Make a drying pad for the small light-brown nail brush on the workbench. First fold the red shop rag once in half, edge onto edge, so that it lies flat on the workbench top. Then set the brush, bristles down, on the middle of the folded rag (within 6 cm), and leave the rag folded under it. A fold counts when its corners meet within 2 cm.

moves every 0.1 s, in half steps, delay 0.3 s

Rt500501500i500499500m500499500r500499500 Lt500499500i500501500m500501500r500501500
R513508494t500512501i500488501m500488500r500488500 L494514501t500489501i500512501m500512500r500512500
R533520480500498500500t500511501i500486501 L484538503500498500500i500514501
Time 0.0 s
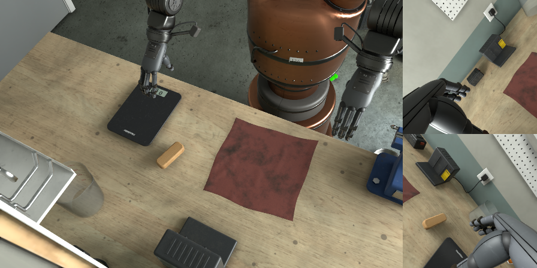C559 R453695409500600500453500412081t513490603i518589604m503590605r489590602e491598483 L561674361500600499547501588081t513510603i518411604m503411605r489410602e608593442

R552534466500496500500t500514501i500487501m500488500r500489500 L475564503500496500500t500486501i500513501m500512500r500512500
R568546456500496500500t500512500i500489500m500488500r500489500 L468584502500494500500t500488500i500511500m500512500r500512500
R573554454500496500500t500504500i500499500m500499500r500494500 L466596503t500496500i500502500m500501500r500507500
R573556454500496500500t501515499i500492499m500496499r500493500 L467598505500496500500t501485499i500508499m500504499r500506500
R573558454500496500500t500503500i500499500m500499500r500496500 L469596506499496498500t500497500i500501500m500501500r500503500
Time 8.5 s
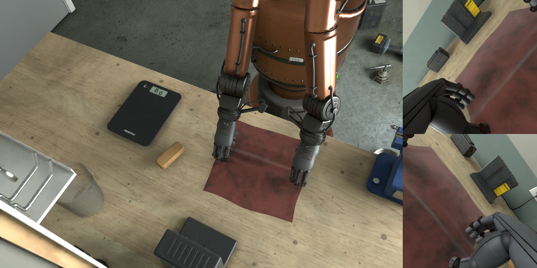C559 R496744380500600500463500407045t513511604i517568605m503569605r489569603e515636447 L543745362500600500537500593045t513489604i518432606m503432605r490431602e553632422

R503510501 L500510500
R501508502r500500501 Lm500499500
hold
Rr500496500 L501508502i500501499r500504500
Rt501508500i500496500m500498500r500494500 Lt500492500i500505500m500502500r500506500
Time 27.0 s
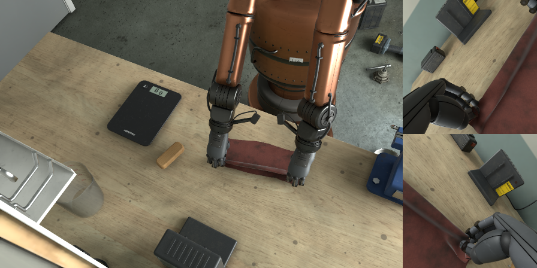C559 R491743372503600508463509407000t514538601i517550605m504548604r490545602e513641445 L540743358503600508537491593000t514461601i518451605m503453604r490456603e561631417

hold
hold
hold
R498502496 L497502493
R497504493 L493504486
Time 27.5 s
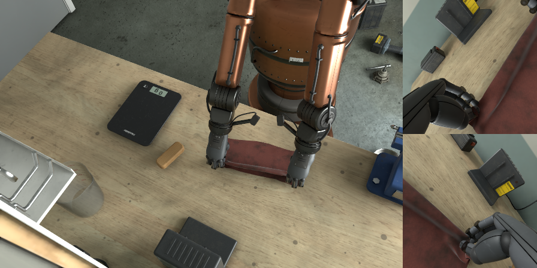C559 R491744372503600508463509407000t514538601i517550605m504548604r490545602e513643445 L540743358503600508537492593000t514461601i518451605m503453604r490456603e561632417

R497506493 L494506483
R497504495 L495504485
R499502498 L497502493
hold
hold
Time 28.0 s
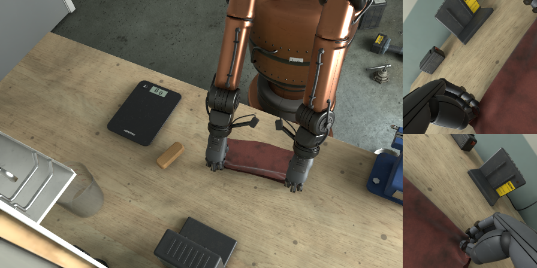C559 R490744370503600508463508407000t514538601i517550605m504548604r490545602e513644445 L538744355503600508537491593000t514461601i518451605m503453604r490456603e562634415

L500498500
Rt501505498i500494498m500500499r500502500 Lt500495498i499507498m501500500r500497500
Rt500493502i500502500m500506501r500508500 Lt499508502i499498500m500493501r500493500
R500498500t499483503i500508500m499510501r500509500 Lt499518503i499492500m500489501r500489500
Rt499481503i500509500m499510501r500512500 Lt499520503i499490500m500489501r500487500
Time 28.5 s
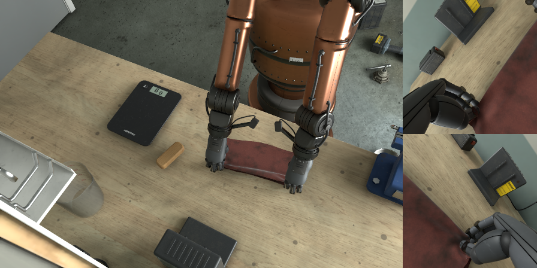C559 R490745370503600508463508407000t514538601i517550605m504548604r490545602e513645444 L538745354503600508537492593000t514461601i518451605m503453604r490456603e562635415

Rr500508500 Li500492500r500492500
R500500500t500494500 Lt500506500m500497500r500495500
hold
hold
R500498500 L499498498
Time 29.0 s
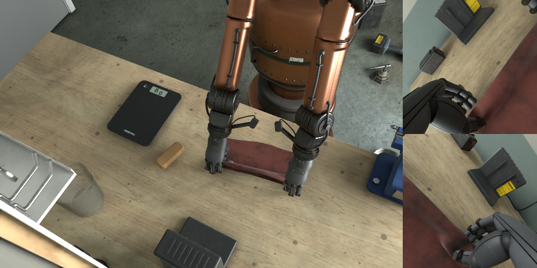C559 R490745370503600508463508407025t513520605i518558605m503559605r490558602e513645444 L538745354503600508537492593026t513480605i517442605m503441605r490442602e562635415

R499498498
R498496496 L498496496
R497494495 L497494495
R496488491 L498490492
R495484489 L497482490
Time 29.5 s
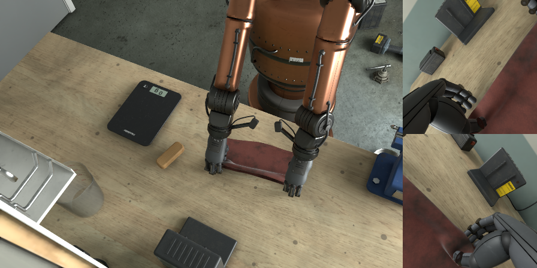C559 R490745370503600508463508407026t513520604i518559605m503559605r490559602e513645444 L538745354503600508537492593026t513480604i518441605m503441605r490441603e563635415

R496478495498488501500 L497466495498500501500
R496470500497472504500t500494500i500506500m500505500r500506500 L502450499496500502500
R489462505497466504500t500484500i500516500m500516500r500512500 L508434507495500503500
R482458509496466502500r500512500 L518420514494500501500
R473458513494464501500t500489500r500511500 L532416520494500501500
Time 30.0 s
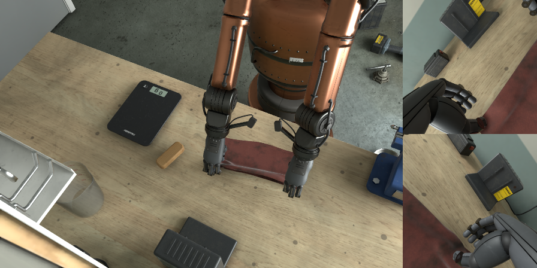C559 R489740367502600507469508405026t513520604i518559605m503559605r490559602e511644445 L537739351502600507537493593026t513480604i518441605m503441605r490441603e565632415

R462460514495464503500 L543418526495500503500
R456468515495466503500 L556426533495500503500
R455474517495466503500 L566438539495500503500
R451480519496466502500 L574454544495500503500e536444543
R447486519496466502500 L579466549495500503500
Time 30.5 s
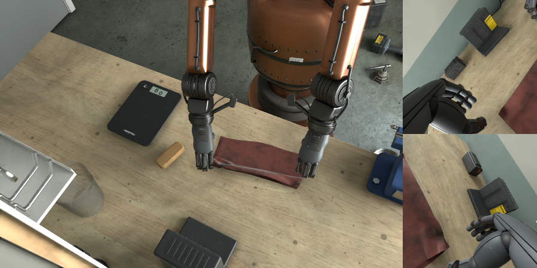C559 R482731370497600503499503400057t513505604i518574605m503575605r489574602e491636452 L544719355501600501537498593026t513480604i518441605m503441605r490441603e570614423

R446494517495464503500 L575482546495500503500
R446498517495464503500 L567494539495500503500
R447506519494466501500 L551504529496500500500
R449512518494466501500 L535510521496500500500
R454518515495466503500 L517508512496500502500
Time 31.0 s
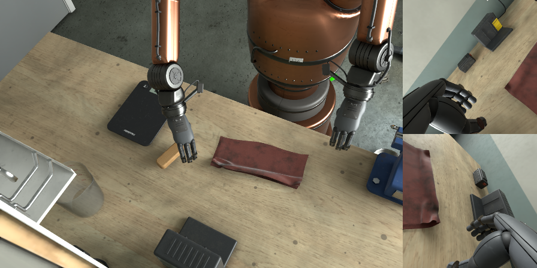C559 R468726374494600498532500405058t513504604i518574605m503575605r489575602e470641463 L563708367498600495537505593026t513480604i518441605m503441605r490441603e580600434

R464520513495466504500
R476520509497466504500
R483516506496466502500
R493510503496478502500
hold
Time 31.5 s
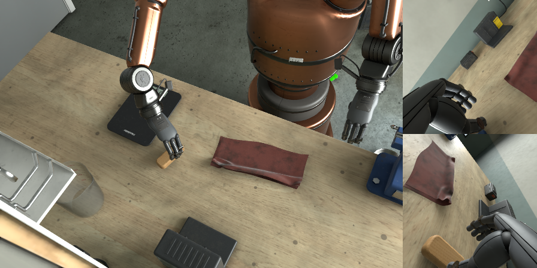C559 R455729379494599490561496421058t513504604i518574605m503575605r489575602e462656468 L572709372497600492537509592026t513480604i518441605m503441605r490441603e582599434

hold
hold
hold
hold
R500498500
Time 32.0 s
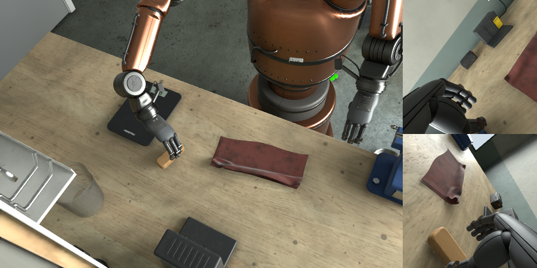C559 R452732379494599487573496432058t513504604i518574605m503575605r489575602e463663466 L572709372497600492537509592026t513480604i518441605m503441605r490441603e582599434

hold
hold
hold
L475506503500498500500t500496500i500504500m500505500r500506500
L446514508
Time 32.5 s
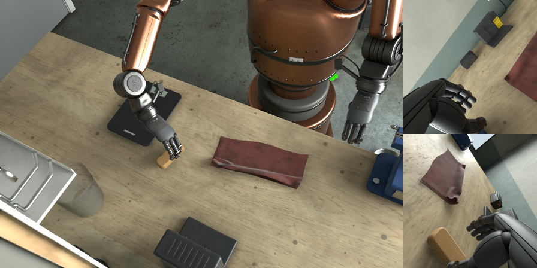C559 R452732379494599488573496432058t513504604i518574605m503575605r489575602e463663466 L572709372497600492537509592026t513480604i518441605m503441605r490441603e582599434

L418520510498498501500i500504500m500505500
L402524514t500497500i500504500m500503500
L396526515497498499500t500497500i500502500m500501500
L398526514t500498500i500502500m500501500e401536534
L398526514500496500500t500495499i500503499m500502499
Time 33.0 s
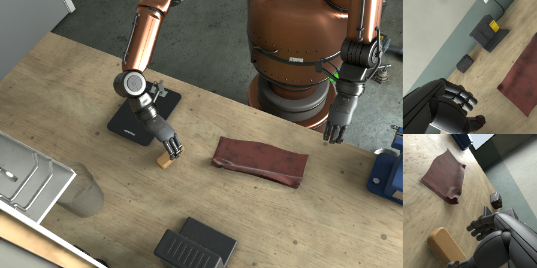C559 R453732379494599488573496432058t513504604i518574605m503575605r489575602e463663466 L561712373496600492536509593019t513476604i518445605m503446605r490447603e572601435

L399526515498496501500t500501500i500499500m500501500
L399528515498498501500t500494498i500503499m500502499
L399530515498498501500t501489496i500506498m500503499
L399532515t501485495i500509497m500504498
L400534515498498501500t501490497i500506498
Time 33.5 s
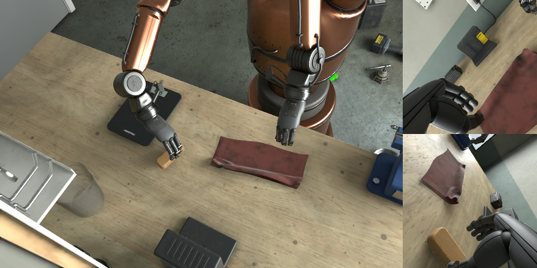C559 R452732379494599488573496432058t513504604i518574605m503575605r489575602e463663466 L532720377497600491533510594012t513472604i518448605m503448605r490447602e547612444

L402538514t499510503i500494502m500497501
L409544513498498501500t499512504m500496502
L422552509498496501500
L436556506i500498501
L458552505
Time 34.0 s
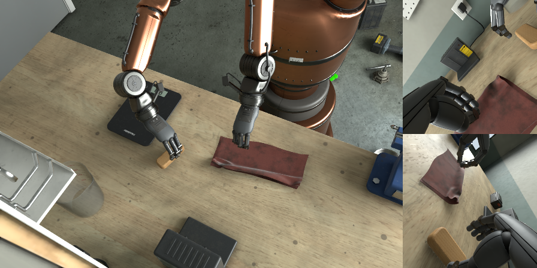C559 R452732379494599488573496432058t513504604i518574605m503575605r489575602e463663466 L502731381497599490531511594003t513466602i518451604m503450604r490447602e529627455

L477544502498498501500
R503498501 L491534500
L496522500498498501500
L499510498
hold
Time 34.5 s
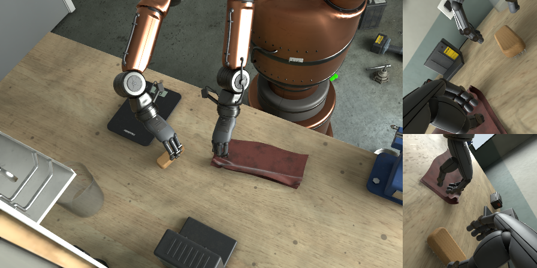C559 R453732379494599488573496432058t513504604i518574605m503575605r489575602e463663466 L489745382497599489529512595013t513474604i518447605m503448605r490447602e521647461

hold
L501502497502500499500t501504501i500497500m500497500r500497500
L499502494504500498500t501507501i500495500m500494500r500494500
L498504492505500497500t501508500i500495500
L501504493t501508500i500495500m500495500r500495500
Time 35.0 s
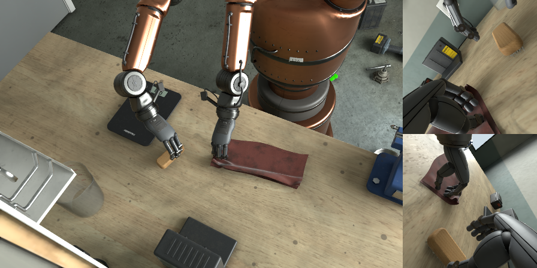C559 R453732379494599488573496432058t513504604i518574605m503575605r489575602e463663466 L488746382497599488528512595014t512474604i518447605m503448605r490447602e520650461

L500504496504500500500t501509500i500496500m500496500r500496500
L500504496t501510500i500495500m500495500r500495500
L502504495502500499500t502510500i500496500m500496500
L500502496504500498500t502511500i500495500m500495500r500495500
L500502496t501511500i500496500m500496500
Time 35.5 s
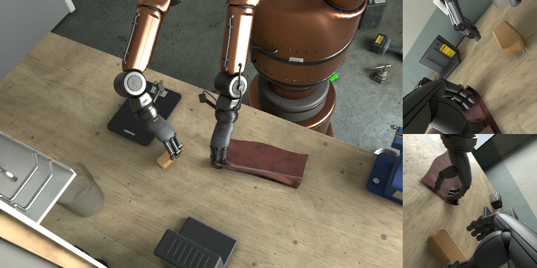C559 R453732379494599488573496432058t513504604i518574605m503575605r489575602e463663466 L488746380497600492528508596029t512482604i518440605m503440605r490439603e521650458

L499504494t501511500i500494500m500494500r500494500
L500502496502500499500
L500502496t500509500i500494500m500494500r500494500
L499504494
L500504496t500507499i500495500m500495500r500495500
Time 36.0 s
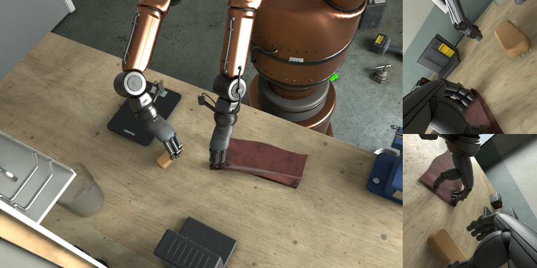C559 R453732379494599488573496432058t513504604i518574605m503575605r489575602e463663466 L487746378498600494528506596048t513493604i518433605m503433605r489432603e522650455

L502504495502500499500i500496500m500496500
L502504495t500507499i500494500m500493500r500494499
L499502494i500496500r500494499
L500502496t499506500i500495500m500494500r500494500
L500502496m500497500
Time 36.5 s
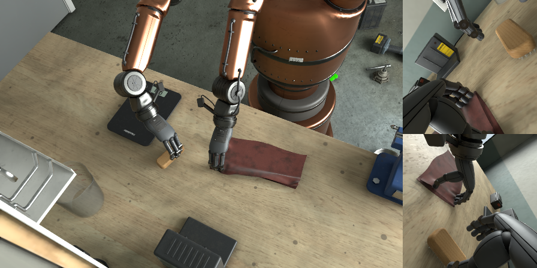C559 R453732379494599488573496432058t513504604i518574605m503575605r489575602e463663466 L487747377498600496528505596061t513500604i518427605m503427605r489427603e523650453

L499502494t500505500i500495500m500496500r500496500
L501502493t500503500r500497500
L502502495502500499500t500504499i500495500m500495500r500495500
L500502496t500502499
L499500494i500498500
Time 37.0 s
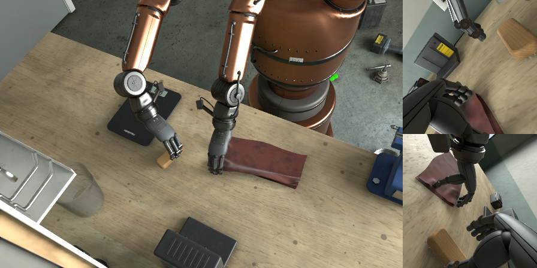C559 R453732379494599488573496432058t513504604i518574605m503575605r489575602e463663466 L486747375498600496528504596077t513509603i518419606m503419605r489418602e523651451

L500498496t500499500
L501494497t500497501
L504480498t500495501
L507466501t500496502
L515448504
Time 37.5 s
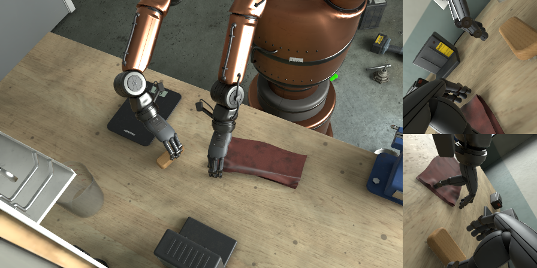C559 R453732379494599488573496432058t513504604i518574605m503575605r489575602e463663466 L486747374499600497528503596081t513511602i518415605m503415605r489414602e524652449

L522438505
L517458503
L505486502
hold
hold
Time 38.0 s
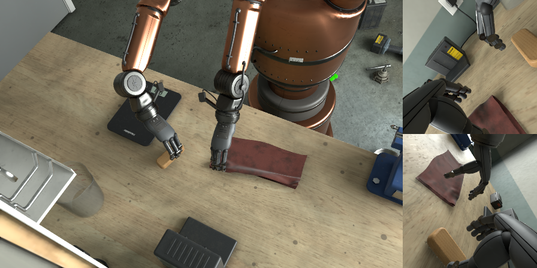C559 R453732379494599488573496432058t513504604i518574605m503575605r489575602e463663466 L489736374499600497528504596080t513507604i518415606m503415605r489414602e526641450

L523496498500502500500t500494500i500503500m500506500r500505500
L550492494t500488500i500510500m500512500r500511500
L569492491499502503500i500510500m500512500r500511500
L581494488499504503500t500491499i500509499m500512500r500511500
L585496488i500510500m500505500r500510500
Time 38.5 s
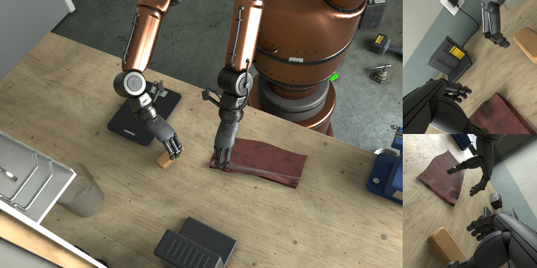C559 R453732379494599488573496432058t513504604i518574605m503575605r489575602e463663466 L494734374499600497529504596073t513503605i518417606m503418605r489417602e527638450

L588496489501502502500t500494500i500504500m500505500r500505500
L588500489501504502500t500495500i500505500m500503500r500504500
L588506489i500501500m500502500e551480453
L588514489500502500500t500490499i500505499m500503499e547490455
L582520490501504502500t500497500i500502500m500501500e548500452
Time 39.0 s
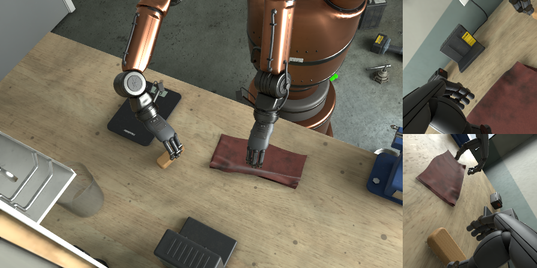C559 R453732379494599488573496432058t513504604i518574605m503575605r489575602e463663466 L514733371497600496531505595049t513492604i518431606m503430605r489431602e539627439

L569530491501504502500t500491499i500506499m500504499e543512455
L556536493501502502500t500504500i500499500m500500501e532522460
L536536496499502503500m500499500
L520536499499504503500
L511530499
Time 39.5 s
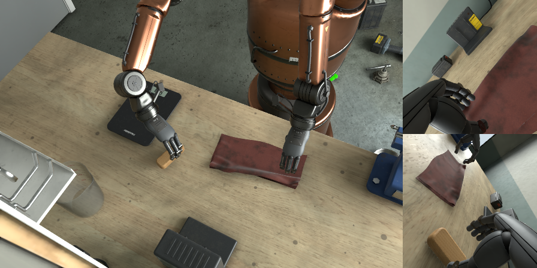C559 R453732379494599488573496432058t513504604i518574605m503575605r489575602e463663466 L537739368495600496534505594034t513482604i518436605m503435605r489433602e552625426

L504520498500504500500t500504500i500497500m500497500r500498500
L499510498
L498502496t500505500i500495500m500496500r500495500
L500504496t500505501
L500504496t500508501i500495500m500495500r500495500
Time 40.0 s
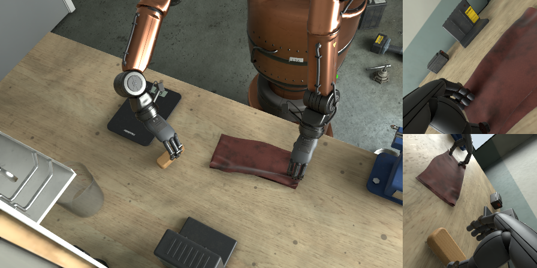C559 R453732379494599488573496432058t513504604i518574605m503575605r489575602e463663466 L541746367494600496537506593044t513489604i518432605m503432605r489432602e555632420

L498502496
L498504496t499509500i500496500m500495500r500496500
L500504496t500508499i500497500r500496500
L501504497498500501500t500510499i500494500m500495500r500495500
L501502497t500509499i500496500m501495500
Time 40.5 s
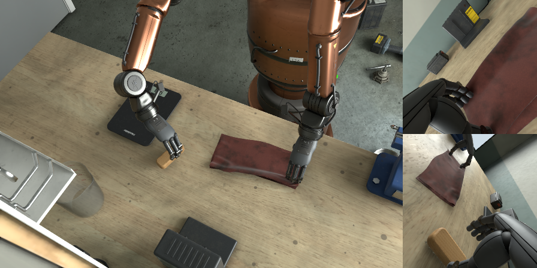C559 R453732379494599488573496432058t513504604i518574605m503575605r489575602e463663466 L541746366494600497537505593055t513494605i518427605m503427605r489426602e556632420

L498502496498500501500t500510499i500494500m500494500r500495500
L498502496i500497500m500496500
L498502496498500501500t500508498i500495500m500495500r500495500
L498502496t500505499
L500500496t500505498i500496500m500495500r500495500
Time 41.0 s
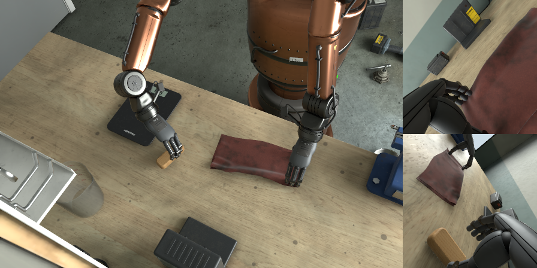C559 R453732379494599488573496432058t513504604i518574605m503575605r489575602e463663466 L540746364493600496537506593071t512505604i518421605m503421605r489421603e556632419

L499500494
L497500495t500501499
L498498496t500499500
L499494498t500497501
L502480499t500496502
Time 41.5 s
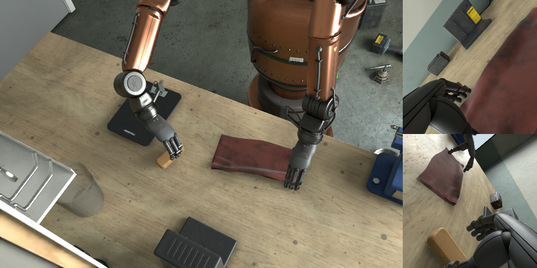C559 R453732379494599488573496432058t513504604i518574605m503575605r489575602e463663466 L540746363493600495537507593081t513513602i518414605m503414605r489414603e556633419

L507466501t500496502
L519448507
L527438509
L519458507
L505486502502498499500t500499500
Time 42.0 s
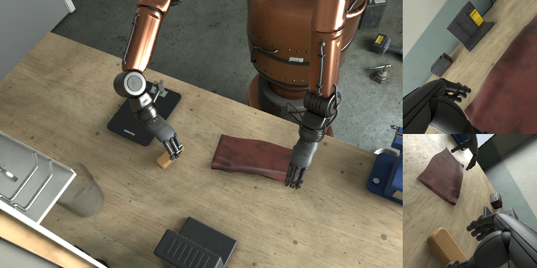C559 R453732379494599488573496432058t513504604i518574605m503575605r489575602e463663466 L540743363493600495537507593081t513510603i518414605m503413605r489413603e558630420

hold
L500500500500500500500
hold
hold
hold
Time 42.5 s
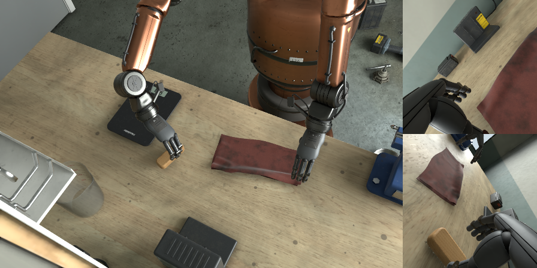C559 R453732379494599488573496432058t513504604i518574605m503575605r489575602e463663466 L544734364494600495537507593081t513508604i518414605m503413605r489413603e562622422

hold
R496516497498500501500
R494532496t500503500i500499500r500498500
R496540497498502501500t500507500i500496500m501498500
R496540497496502502500t500504500m500495500r500496500
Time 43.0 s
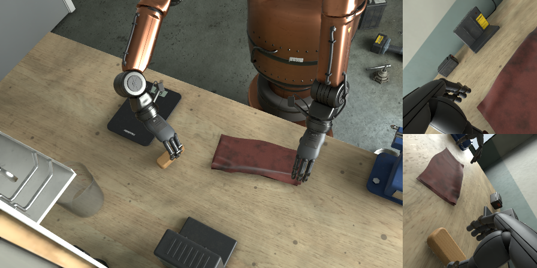C559 R452732379494599487573496432058t513504604i518574605m503575605r489575602e463663466 L544734364493600495537507593081t513508604i518414605m503413605r489413603e562622422

R497532499t500507500i500496500m500497500
R500522500496502502500t499500500i500499500m500497500
Rt500499500
R501502502t500498500
hold
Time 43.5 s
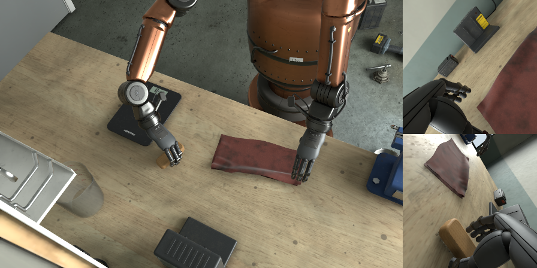C559 R451742378493599485572495431048t513510604i518570605m503571605r490571602e466672464 L544734364493600495537507593081t513508604i518414605m503413605r489413603e562622422

Rt500506500i500494500m500494500r500494500
Rt500512500i500488500m500488500r500488500
Rt500512500i500488500m500488500r500488500
Rt500502500i500499500m500499500r500494500
Rt501508498i500498499m500501499
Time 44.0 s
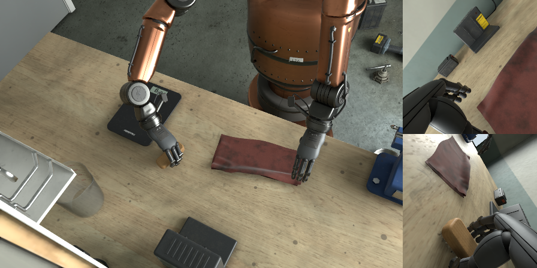C559 R451743378492598484572495430044t513511604i518568605m503568605r490568602e465672465 L544734364493600495537507593081t513508604i518414605m503413605r489413603e562622422

Rt501516496i500494498m500499498r500497499
R500498500t501520495i500490498m500496499r500496499
R500492500t500517496r500495499
R500484500t500518496i499488498m500494499
R498476501
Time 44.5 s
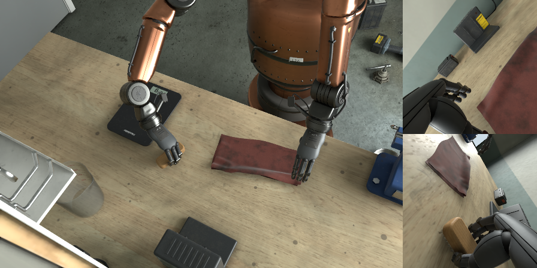C559 R451743378492598484572495430032t513518604i518562605m503563605r489561603e465672465 L544734364493600495537507593081t513508604i518414605m503413605r489413603e562622422

R501470502
R501470502t500519495
R501474502
R500484500
hold
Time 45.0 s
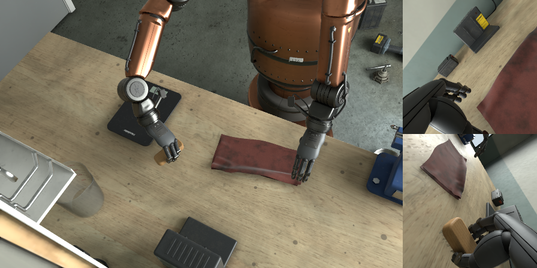C559 R451737378492598484572495431031t513518604i517561605m503561605r489560603e464668466 L544734364493600495537507593081t513508604i518414605m503413605r489413603e562622422

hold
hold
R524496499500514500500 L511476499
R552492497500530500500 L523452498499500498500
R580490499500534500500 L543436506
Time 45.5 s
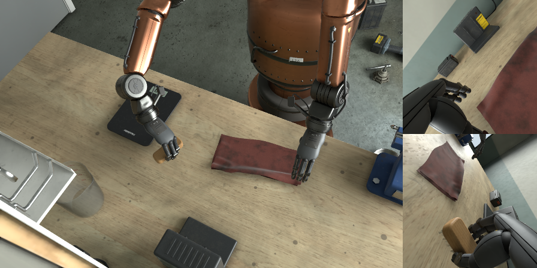C559 R451735378492598484572495430031t513518604i517561605m503561605r489560603e463665467 L544734364493600495537507593081t513508604i518414605m503413605r489413603e562622422

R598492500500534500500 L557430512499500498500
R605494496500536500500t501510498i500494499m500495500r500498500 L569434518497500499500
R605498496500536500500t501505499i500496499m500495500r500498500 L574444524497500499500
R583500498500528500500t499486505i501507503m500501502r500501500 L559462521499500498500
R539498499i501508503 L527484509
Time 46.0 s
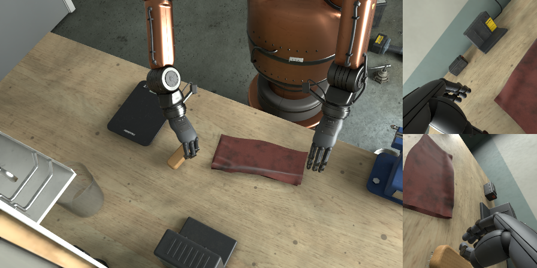C559 R467734378489598487553495415007t513534600i517551603m503557604r489557602e463649468 L552721365495600494537507593081t513508604i518414605m503413605r489413603e571610426

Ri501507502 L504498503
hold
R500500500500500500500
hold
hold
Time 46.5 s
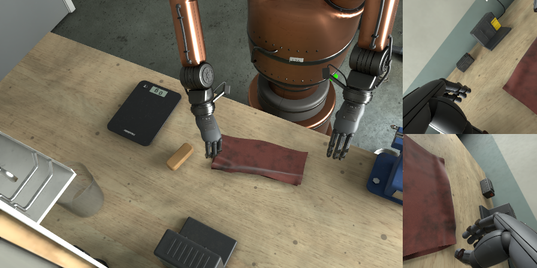C559 R484733377487599489535494407020t513524604i518556605m503557605r489557602e476637461 L564713369496600493537508593081t513508604i518414605m503413605r489413603e582602430

hold
R480494501502486499500t500498500i500502500m500501500r500501500
R458486500502472499500t500486500i500514500m500513500r500511500
R434484501501468497500t500482500i500518500m500515500r500518500
R422488500501466497500m500515500
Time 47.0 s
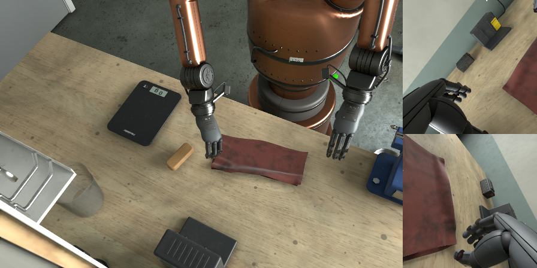C559 R484733377487599489537495407022t513522605i518556605m503557606r489557602e476637461 L564713369496600493537508593081t513508604i518414605m503413605r489413603e582602430

R422496500502466499500
R434502501502468499500
R452504501502468499500
R467506500502470499500
R483504502502482499500
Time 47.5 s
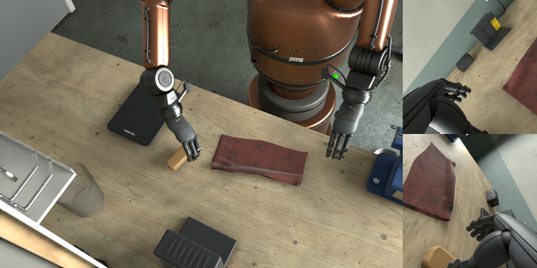C559 R465731377491599488564496423056t512505605i518574605m503574606r489575602e463651468 L564713369496600493537508593081t513508604i518414605m503413605r489413603e582602430

R496500502500494500500
R502498499
hold
hold
R498516501
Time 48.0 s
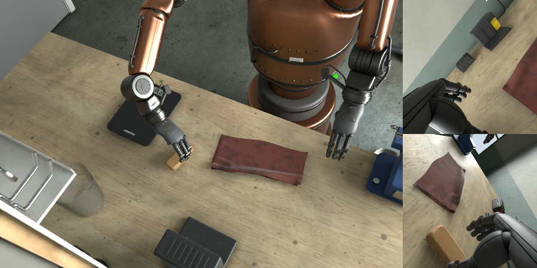C559 R459732377494599487576496435058t512504605i518575605m503574606r489575602e465663465 L564713369496600493537508593081t513508604i518414605m503413605r489413603e582602430

R496532502502502499500t500501500i500499500r500498500
R498540501t500506500i500496500m500498499
R500540500t500504500m500496500r500496500
R500532500502502499500t500505500m500498500
R500522500t500501500m500498500
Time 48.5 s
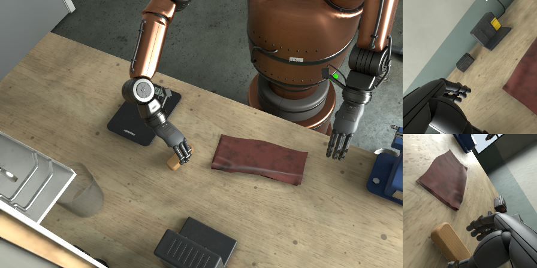C559 R459735377495599488576496435057t512504605i518575605m503574606r489575602e466666464 L564713369496600493537508593081t513508604i518414605m503413605r489413603e582602430

R500510500t500507500i500495500m500498500r500499500
Rt500499500i500499500m500499500
hold
Rt500509500i500490500m500489500r500488500
Rt500511500i500488500m500488500
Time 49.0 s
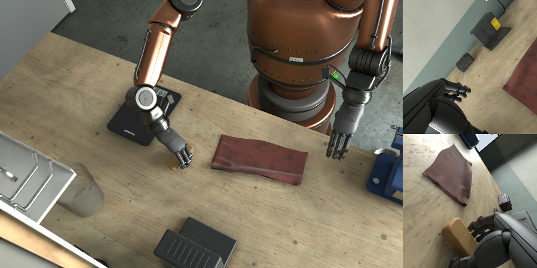C559 R459743377495599489575496434046t513511605i518569605m503570605r489571602e469673462 L564713369496600493537508593081t513508604i518414605m503413605r489413603e582602430

Rt500511500m500488500r500488500
Rt500500499i500500499m500501499r500496500
Rt501509498i500498499m500501499r500499500
Rt501518495i499494498m500500498r500498500
R500496500t501519495i499491498m500497499
